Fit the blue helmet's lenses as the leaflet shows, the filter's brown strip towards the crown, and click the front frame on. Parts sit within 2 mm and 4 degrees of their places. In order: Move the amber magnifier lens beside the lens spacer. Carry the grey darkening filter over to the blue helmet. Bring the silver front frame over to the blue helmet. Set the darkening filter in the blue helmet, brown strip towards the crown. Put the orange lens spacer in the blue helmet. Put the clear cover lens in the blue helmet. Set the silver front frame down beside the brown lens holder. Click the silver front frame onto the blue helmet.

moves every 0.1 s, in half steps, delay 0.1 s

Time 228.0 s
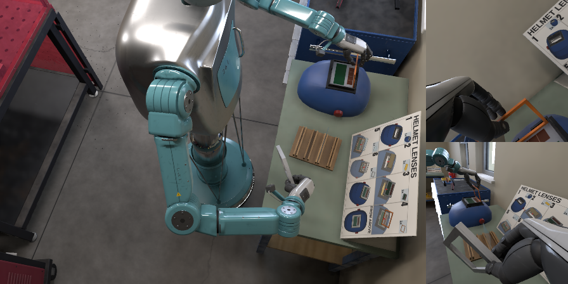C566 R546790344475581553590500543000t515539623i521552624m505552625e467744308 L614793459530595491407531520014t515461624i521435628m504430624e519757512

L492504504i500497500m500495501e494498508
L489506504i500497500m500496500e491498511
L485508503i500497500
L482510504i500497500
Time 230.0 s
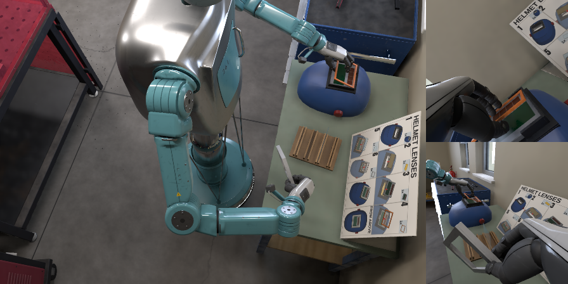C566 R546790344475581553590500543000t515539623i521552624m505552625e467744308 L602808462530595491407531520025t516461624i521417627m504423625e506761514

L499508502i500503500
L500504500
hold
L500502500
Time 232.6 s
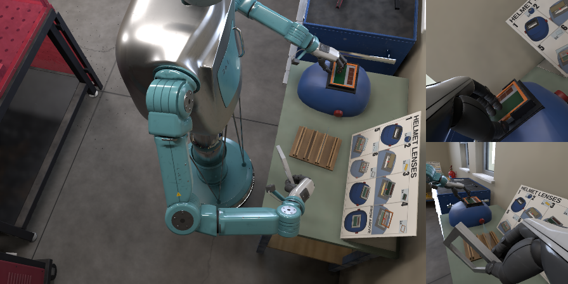C566 R546790344475581553590500543000t515539623i521552624m505552625e467744308 L596811464530595491407531520023t515461624i521424625m504424625e500761515

L498476496
L499468492t500505500
L499464482502502501500
L496466466502504504500
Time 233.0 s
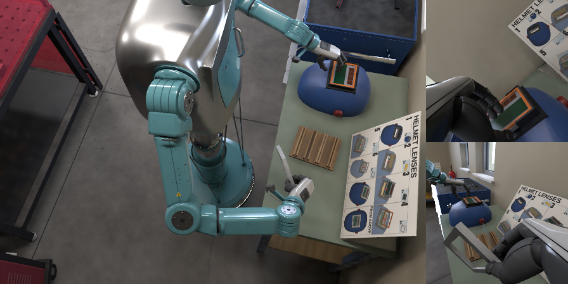C566 R546790344475581553590500543000t515539623i521552624m505552625e467744308 L596806462530595491407531520030t515475624i521430625m504430625e501761515

L493472444504504508500e529504479
L491480427504506511500
L491482417506508512500
L489482413506508512500
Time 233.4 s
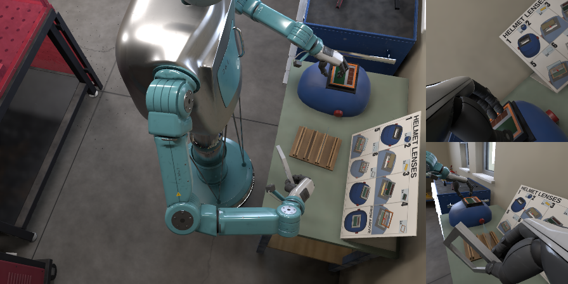C566 R546790344475581553590500543000t515539623i521552624m505552625e467744308 L594800450524597492406525524030t515475624i521430625m504430625e506762511

L490486411506506512500
L492496413506506512500
L492506413504506511500
L491516414504506511500e530500435
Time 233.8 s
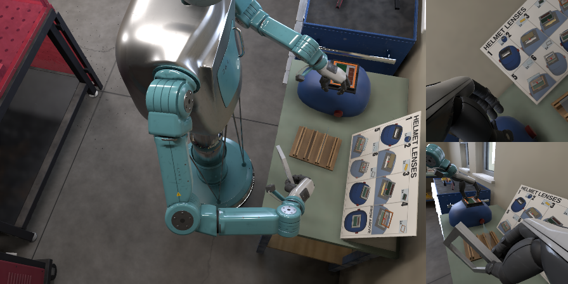C566 R546790344475581553590500543000t515539623i521552624m505552625e467744308 L592799431515599496406515530030t515475624i521430625m504430625e513764497

Rt507536479m500488493 L491520414503506510500e543490447
L491522414503506510500e553480455
L489524416503504510500e542482446
Rt506536479m501490494 L488526417501504508500
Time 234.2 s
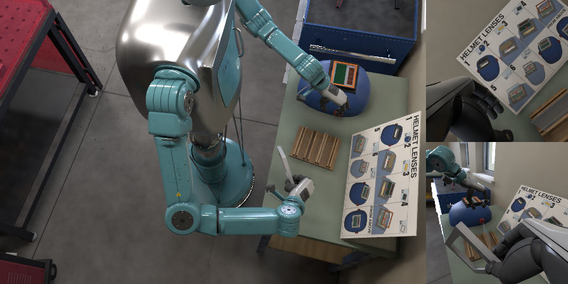C566 R546790344475581553590500543000t516539623i521552625m504552624e467744308 L589803412507600499406507534030t515475624i521430625m504430625e522762485

L486530426501504508500
L488534440502504507500
Rm500487493 L493538457502504504500
L496540472500502503500
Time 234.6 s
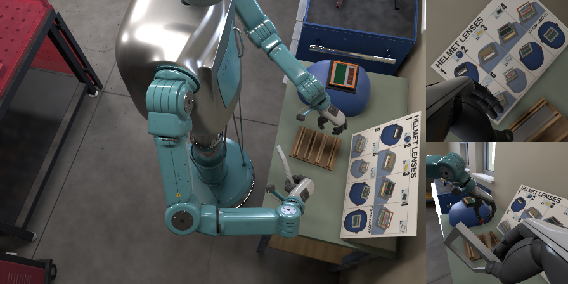C566 R546790344475581553590500543000t516539623i521552625m506552624e467744308 L586810398501600500407501537030t515475624i521430625m504430625e525760471

Rm501490495 L498530483
Ri498477488m503497499 L497518490
L498508496
Ri498478488m500490494
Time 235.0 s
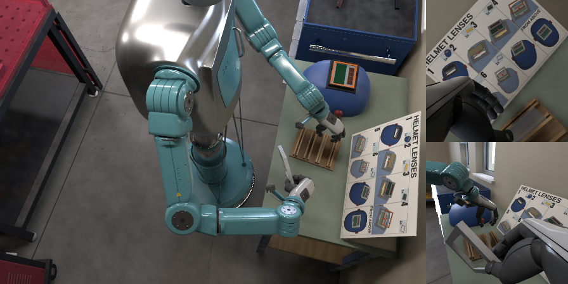C566 R546790344475581553590500543000t516540623i521552625m504552625e467744308 L586816394500600500407500537030t515475624i521430625m504430625e525759466

Ri497479489m501488493
Rm501489494
Lt500499500i500501500m500503500
Ri497480490m500487493 L500504500t500496500i500504500m500505500e506496505
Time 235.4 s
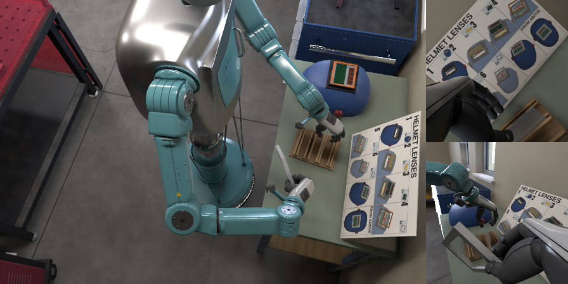C566 R546790344475581553590500543000t516540623i522552625m504552624e467744308 L586816394500600500407500537030t515475624i521431625m504430625e524759466

Rm501490495 L499510502e511494506
Rt505536479i497479489m502494497 L500516503i500504500m500503500e509496505
Ri498477488m503496499 L502522501t500499500i500501500e507498501
Rm502493497 L502526501t500495499i500503499m500502499e504498498
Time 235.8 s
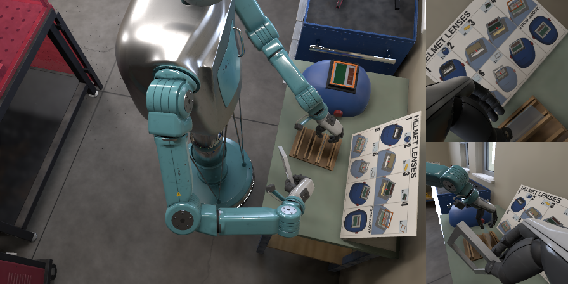C566 R546790344475581553590500543000t516540623i521553625m503552624e467744308 L586819395500600500407500537022t515472624i521435625m504435625e526758466

Rm502490495 L502526501t500501500i500499500m500501500
L502520501t500497500i500502500m500502500
Rt505535480m501489494 L500514500t500501501i500499501m500499501
Rm500487493 Lt500498500i500501500m500500499
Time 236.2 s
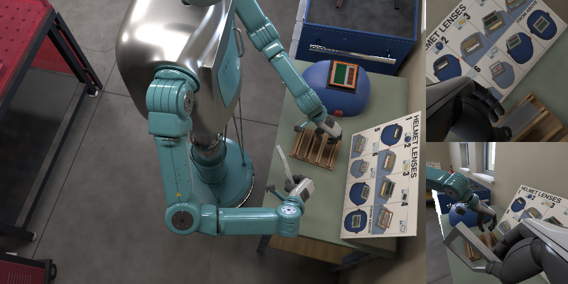C566 R546790344475581553590500543000t516540623i521552625m505552625e467744308 L586823395500600500407500537018t515470624i521436625m504437625e526758465

Lt500501500m500499500
Rm500489494 Lt500501500
hold
Rm501491496 Lt500498500i500501500m500502500
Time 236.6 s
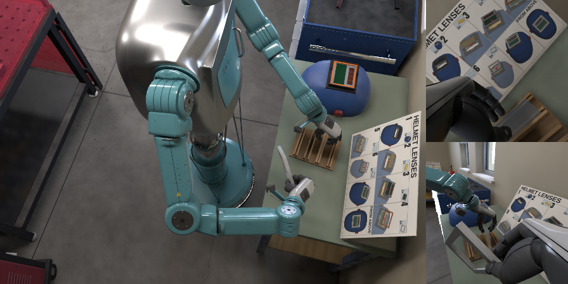C566 R546790344475581553590500543000t515540623i521552625m503552624e467744308 L586824395500600500407500537019t515470624i521436625m504436625e526758465

Lt500496500i500503500m500505500
hold
Lt500497500i500503500m500505500
Lt500497500i500503500m500505500
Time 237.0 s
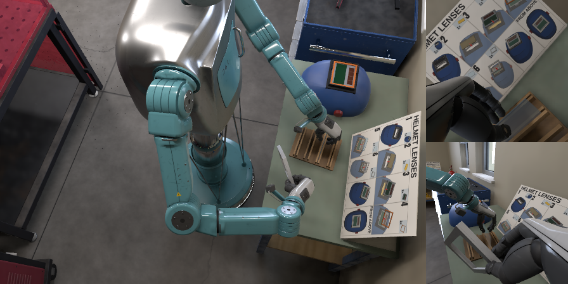C566 R546790344475581553590500543000t515540623i521552625m503552625e467744308 L586824395500600500407500537012t515467624i521439625m504440625e526758465

Lt500497500i500503500m500505500
Lt500497500i500503500m500505500
Lt500497500i500504500m500505500
Lt499497500m500504500
